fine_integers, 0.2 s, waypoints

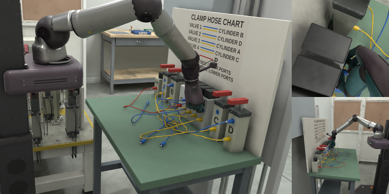R 642 -140 952, 37 49 -79, -17 -80 -57, 3, tips 14 35 106, 18 62 110, 7 45 62, -10 43 56, -22 42 50. Base. Camera -163 -1027 1393, 49 81 -33, 86 -50 7
64179,-13970,95167,-25082,3650,-4139,316,1380,3525,10555,1757,6165,10977,656,4517,6220,-987,4296,5555,-2169,4171,5035,0,0,0

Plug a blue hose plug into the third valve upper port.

63203,-14423,96235,-25182,3561,-4161,1326,1628,2757,10715,1678,6796,10787,656,4367,6820,-987,4146,5905,-2119,3971,5385,-18,2,-1
